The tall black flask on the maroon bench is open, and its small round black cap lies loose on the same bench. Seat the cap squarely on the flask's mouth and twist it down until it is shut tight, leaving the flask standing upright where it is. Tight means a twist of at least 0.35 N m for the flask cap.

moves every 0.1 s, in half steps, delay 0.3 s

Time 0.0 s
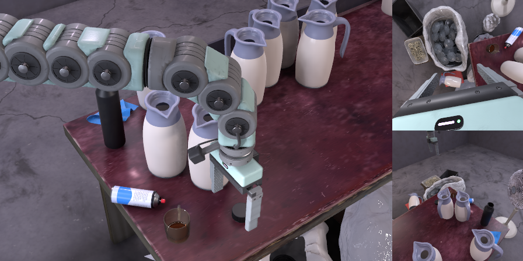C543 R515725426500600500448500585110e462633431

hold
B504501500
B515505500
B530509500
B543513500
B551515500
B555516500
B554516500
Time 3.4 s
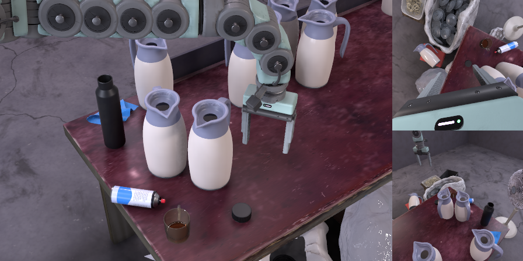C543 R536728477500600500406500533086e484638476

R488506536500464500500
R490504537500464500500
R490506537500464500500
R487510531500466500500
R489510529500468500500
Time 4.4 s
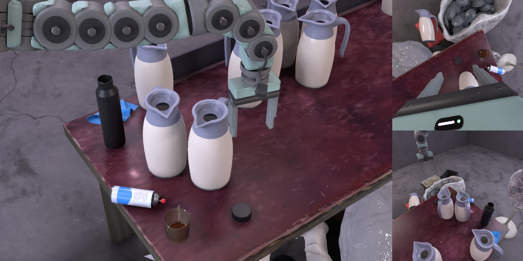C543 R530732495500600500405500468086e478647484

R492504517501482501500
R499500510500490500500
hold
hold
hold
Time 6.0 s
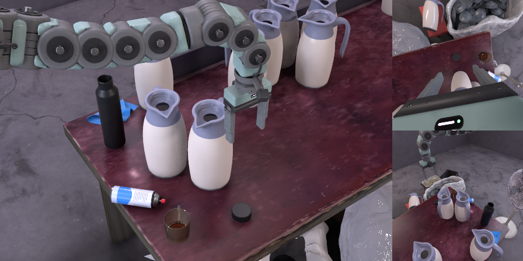C543 R527743502500600500415500448086e476658486

R500542500e500540500
R500538500e499538499
R500536500e499538499
R500538500e499540499
R500540500e499540499
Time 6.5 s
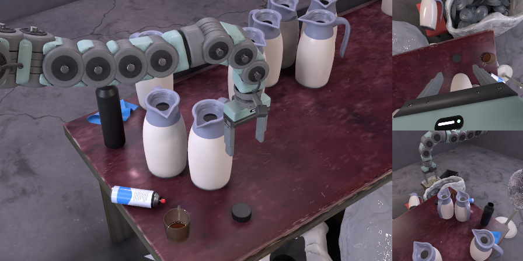C543 R527755502500600500415500448086e476670486

R500540500e500540500
R500538500e499540499
R500538500e499540499
R500542500e500542500
R500544500e500542500
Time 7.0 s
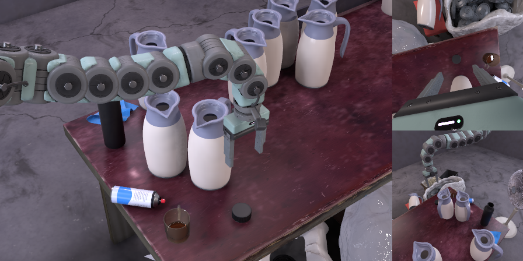C543 R527765502500600500415500448086e476680486

R500542500e500540500
R500538500e499538499
R500534500e499536499
R500536500e499536499
R500534500e500534500
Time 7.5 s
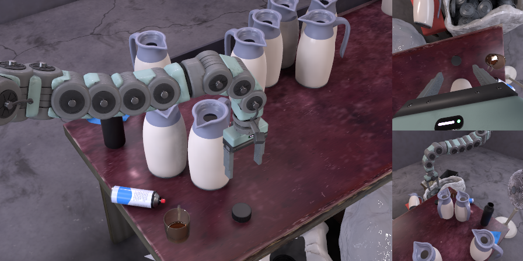C543 R527776502500600500415500448086e476691486

R500532500e500532500
R501534499e500534500
R500540500e500540500
R500540500e499540499
R500538500e499538501
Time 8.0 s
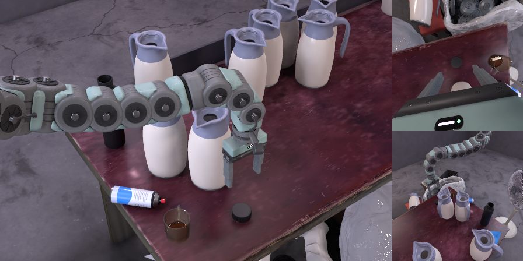C543 R527785502500600500415500448086e476700486

R500540500e499542499
R500540500e499542499
R500542500e500542500
R500542500e500540500
R500538500e500538500
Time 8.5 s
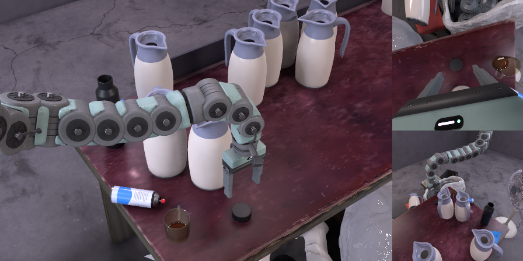C543 R527796502500600500415500448086e476711486

R500538500e499540499
R500538500e497540500
R500534500e497538500
R501524501e499530499
R500516500
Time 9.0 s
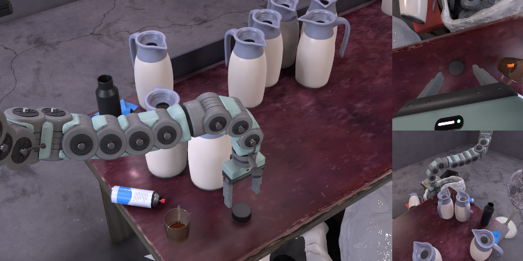C543 R527806502500600500415500448086e476721486

R500508500
hold
hold
hold
R500510503
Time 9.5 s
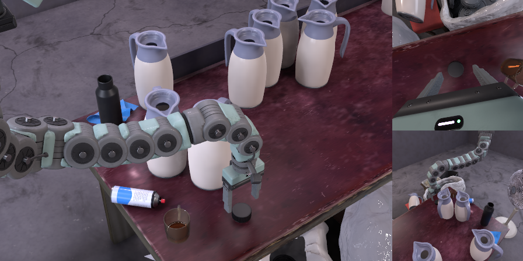C543 R527811502500600500415500448086e476728485

R502518504
R500522506
R502524504
R503530506
R506532508
R504532507
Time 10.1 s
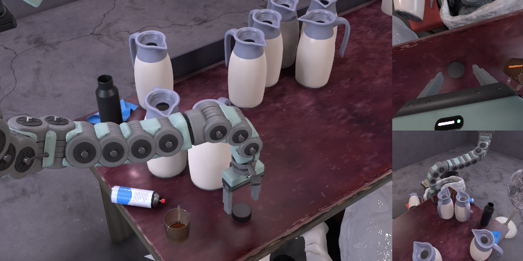C543 R527814503499600500415499448086e476729486

R500532506
R502530504
R502528504
R500524500
R499518501
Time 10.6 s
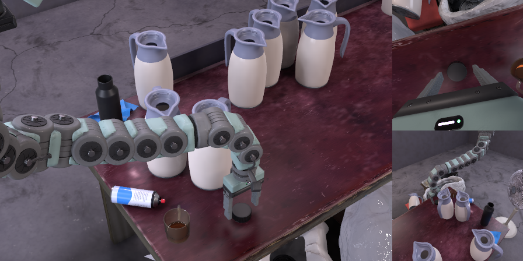C543 R528822504499600500415499448086e479731488

R501510501
hold
hold
hold
R500500500500500500460
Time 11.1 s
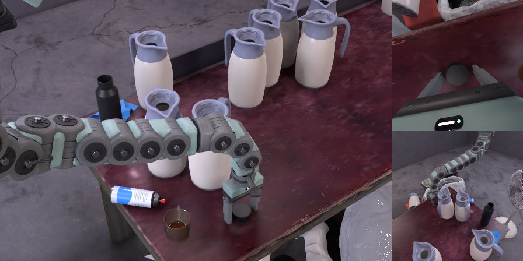C543 R528828505500600500415499448086e480733489

R500500500500500500460
R500500500500500500460
R500500500500500500460
R500500500500500500460
R500500500500500500460
R500500500500500500490
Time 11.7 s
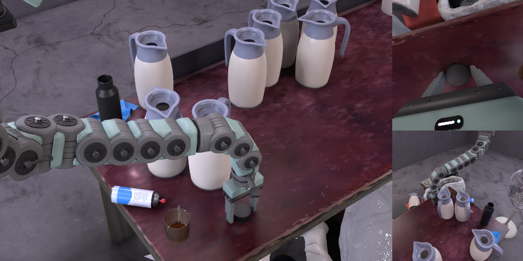C543 R528828505500600500415500448068e480733489

R500500500500500500490
R500500500501500499490
hold
R500500500500500500500
hold
hold
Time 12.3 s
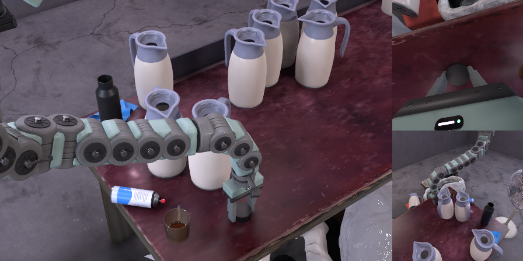C543 R528828505500600500415500448057e479733489

hold
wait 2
R500494500
R500486500e500484503
R500476500e500472503
R501464501e501464501
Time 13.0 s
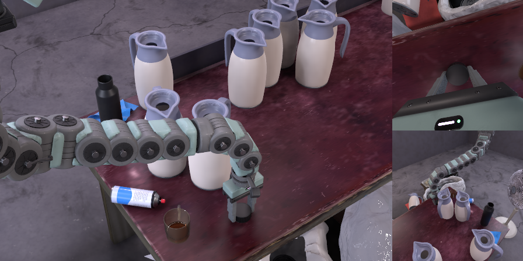C543 R528828505500600500415500448057e480733489

R500454500e499458501
R500450500e497456500
R499454501e499458501
R500460500e500460500
R500462500e501460499
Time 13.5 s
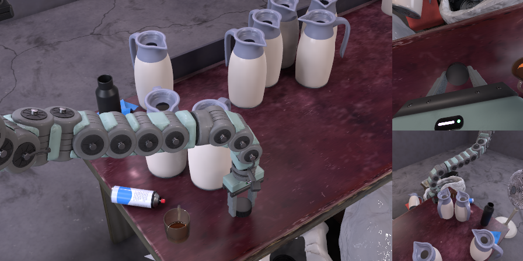C543 R528820505500600500415500448057e479726489

R501456499e500456500
R500460500e500460500
R499460501e500462500
R500460497e500460500
R500464500e500462500
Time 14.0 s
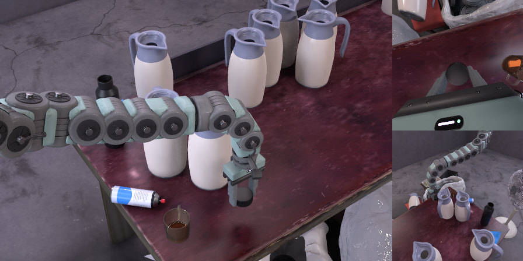C543 R528808505500600500415500448057e479714489

R499464501e500462500
R501458499e500458500
R500460500e500460500
R500462500e500462500
R501462499e500464500
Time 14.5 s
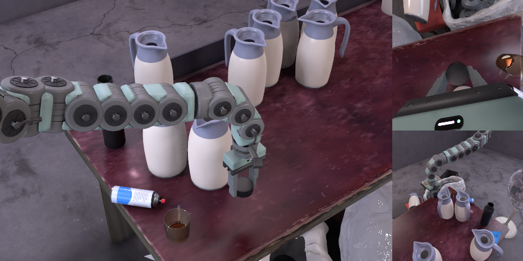C543 R528798505500600500415500448057e479704489

R500466500e500468500
R500470500e503466500
R500464500e501462499
R501456501e500458500
R499460501e499460501
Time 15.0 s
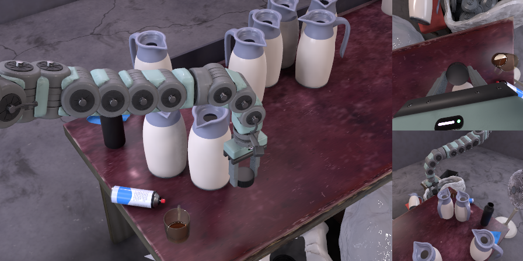C543 R528788505500600500415500448057e479694489

R497464500e500462500
R500464500e501460499
R501466501e503458500
R500476500e503470500
R500486500e500484500
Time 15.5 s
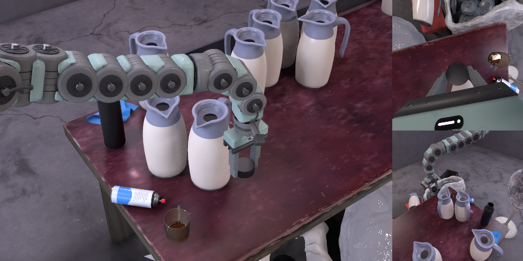C543 R528778505500600500415500448057e479684489

hold
hold
hold
hold
R496480499500496500500
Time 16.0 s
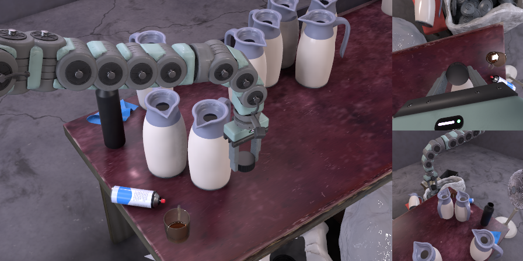C543 R528773505500600500415500448057e479678489

R492460500500490500500
R486448503500486500500
R483446503499484501500
R482446505499484501500
R482446510499482501500e484478502
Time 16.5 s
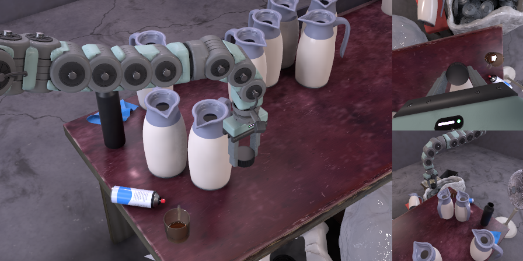C543 R527767505500600501417501444057e477677488

R473460513497480503500e481474515
R471468519500478503500e480482509
R464478521499474501500e476498502
R460482525499472501500e479508494
R453484535500472500500e481516488
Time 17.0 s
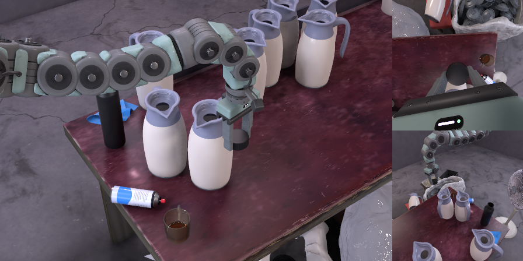C543 R522754508501600500428501431057e472674487

R447486541501470501500e484518485
R439490550500468503500
R439490555500466503500
R432488563500466503500
R428488567500466503500e473502529
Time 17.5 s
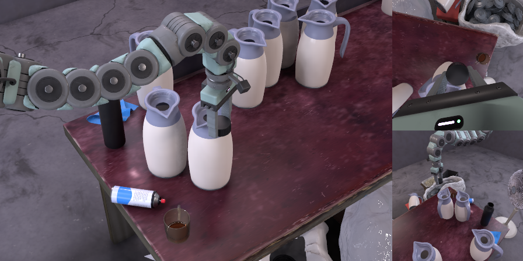C543 R510749516501600500448501414057e466677485

R426490570501464501500e471500536
R425494567501464501500e468500536
R425498564500464503500e466502539
R427496563499464501500e464502543
R429498557500464500500e464500541
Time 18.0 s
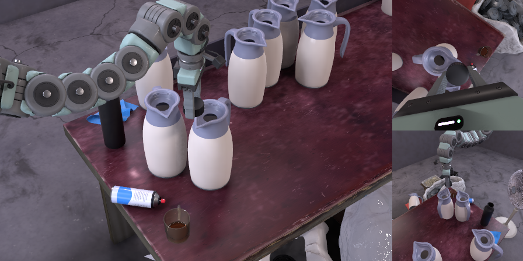C543 R492746533501600500478500402057e459678490

R435500551500466500500e464500535
R439500547500468500500e464500529
R439500547501468501500e465498531
R440502545501468501500e467502529
R443504545500470500500e464504538
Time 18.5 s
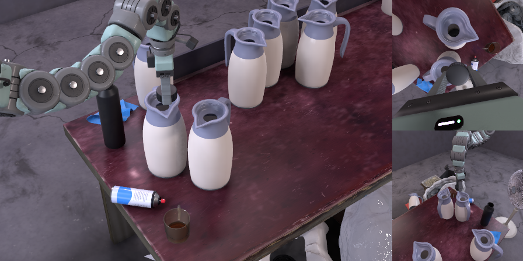C543 R473746548500600500510500401057e450679500

R446502543500472500500e466504533
R450500541500472500500e463498531
R451500537500472500500e458490532
R450502538500476500500e457492531
R457504534501478499500
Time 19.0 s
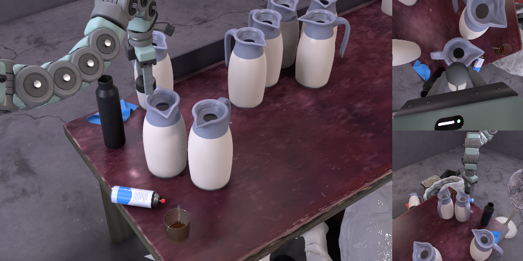C543 R458746560500600500537500407057e440679509

R460506531501478499500
R465504531500480500500e467496529
R468504528500484500500e464490529
R481502518e475492518
hold
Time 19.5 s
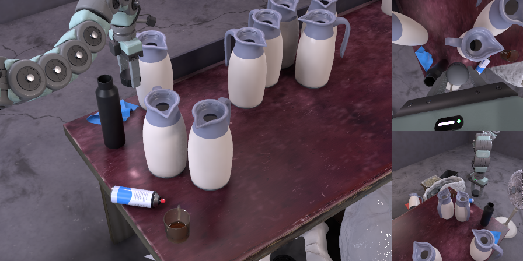C543 R447747569500600500557500418057e431679517

R503500500
R501500501500500500500
R500500500
R500500500500498500500
R494502503500494500500
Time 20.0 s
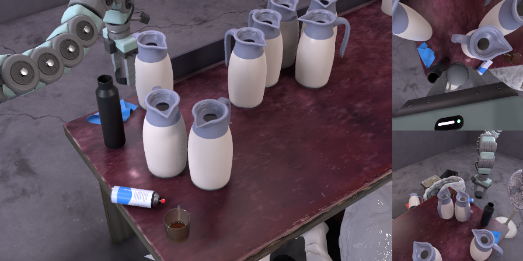C543 R443748572500600500561500421057e426678521

R486502512500490500500
R478504518500486500500
R474506522500484500500
R472508521500482500500
R471508522500480500500
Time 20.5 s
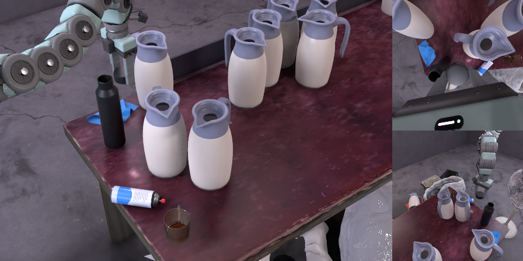C543 R442748574500600500565500424057e425678522

R467508524500480500500
R468506525500480500500
R470506526500478500500
R471506528501478499500
R472506523503480500500
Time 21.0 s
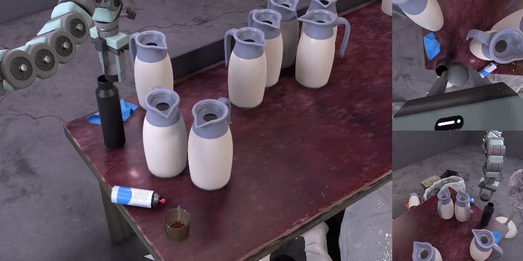C543 R434751580500600500577500437057e419679527

R475506520500484500500
R481504518500486500500
R481504518500488500500
R492504509501492499500
hold
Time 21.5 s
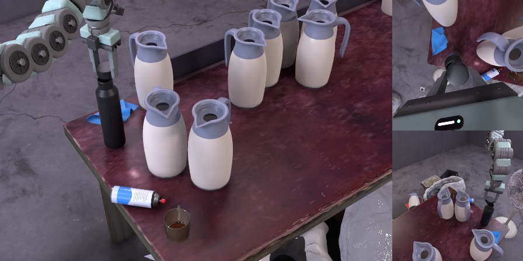C543 R426752586500600499587500451057e412678533

R500498500
hold
R500500500
R500504500
R501506501
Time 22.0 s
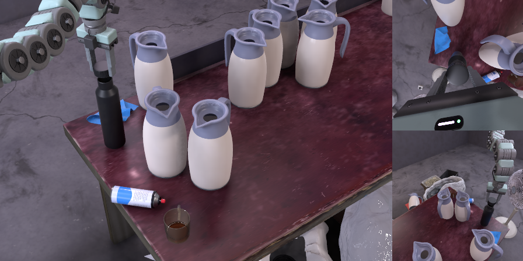C543 R425753587501600500590500456057e410678535

R500508503
R500508503
R500510500
R500512500
R500514500
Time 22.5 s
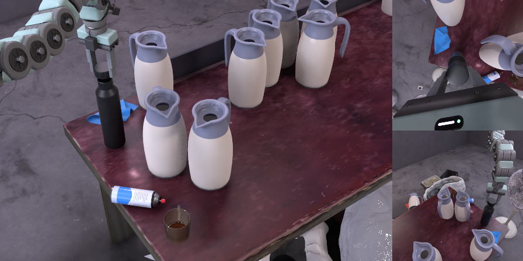C543 R425754588500600500590500456057e410679535

R500512503e492496506
R501512501e495498506
R501512501
R503512497500500500500
R499510499
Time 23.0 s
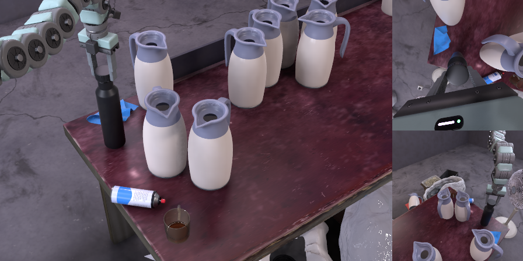C543 R425757588500600500590500456057e409679536

hold
hold
R499500499501502499500
R499496499501504499500
R497494497500506500500
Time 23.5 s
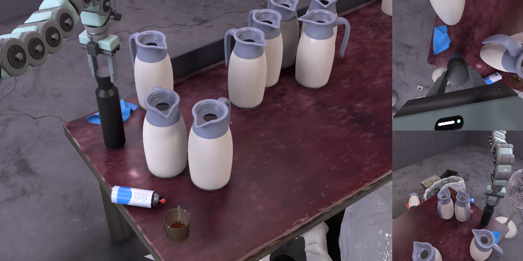C543 R425759588500600500590500456057e409679536

R497496500499506501500
R497498500
hold
hold
hold
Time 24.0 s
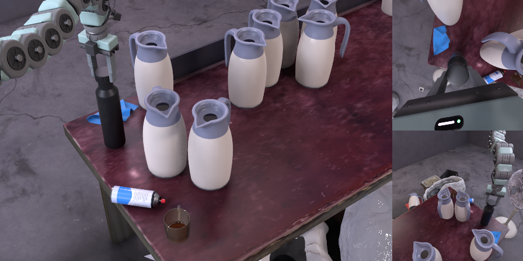C543 R424758588500600500588500452057e409680536

R500502500
R500504500
R500506500
R500506500
R500506500
R500504500
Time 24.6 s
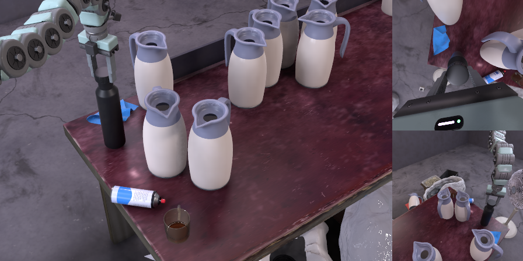C543 R424759588500600500588500452057e408679536

R500502500
hold
hold
hold
R500504500
R500508500
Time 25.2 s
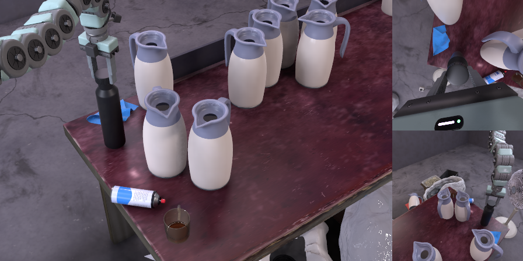C543 R424760588500600500588500452057e408680536

R500508500
R500508500
R501510501
R503508500
R503504500
hold
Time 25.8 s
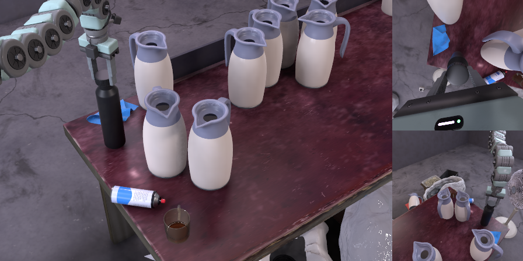C543 R424762588500600500588500452057e408681536

hold
hold
R500502500
R500504500
R500506500
R500506500
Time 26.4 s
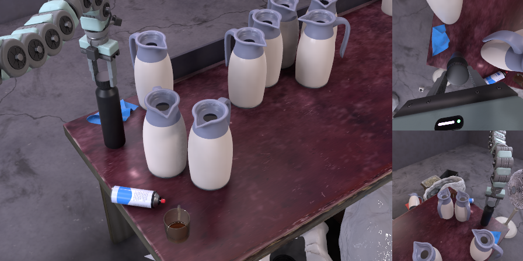C543 R424763588500600500588500452057e408681536

R500504500
hold
hold
R500504500500516500500e494494500
R499504499500532500500
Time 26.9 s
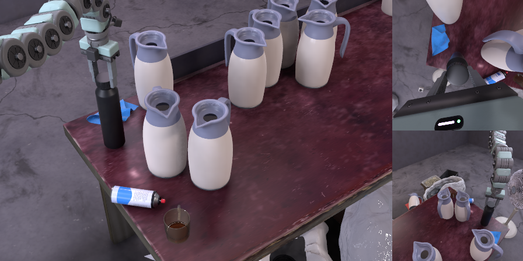C543 R424764588500600499588500452057e408681536

R497504497501540499500e487492502
R498506496500540500500
R498506496499540501500
R500506494500540500500e485480510
R498506496500540500500
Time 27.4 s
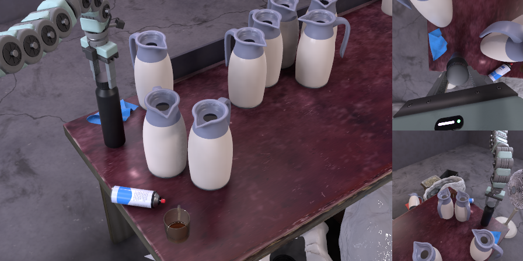C543 R424764588500600500575500434057e407680537

R500506497500540500500
R500508497500540500500
R499508499499540499500
R498508496500540500500
R497508494500540500500
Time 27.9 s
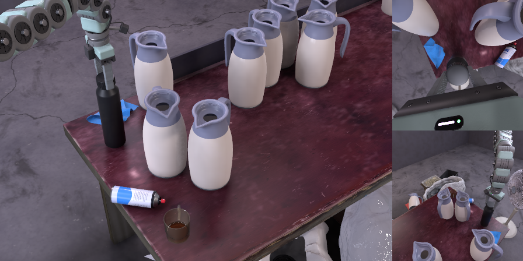C543 R425764588500600501547501412057e404674539

R498510496500540500500
R498510496499540501500
R498510496500540500500
R497510494500540500500
R497510494500540500500
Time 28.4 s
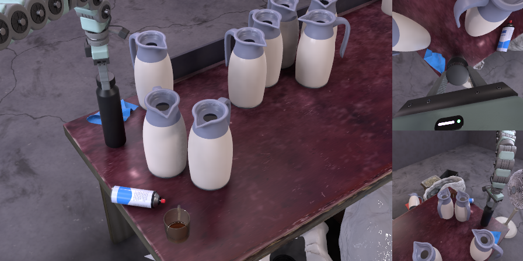C543 R425764589500600500513500401057e402669542

R497512494500540500500
R497512494500540500500
R497512494500538500500
R497512494500524500500
hold
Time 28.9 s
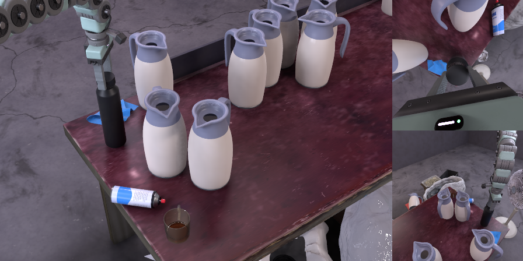C543 R425764589500600500477500403057e402666543

hold
R498512493500518500500
R498512493500534500500
R496510493499540501500
R497510492499540501500
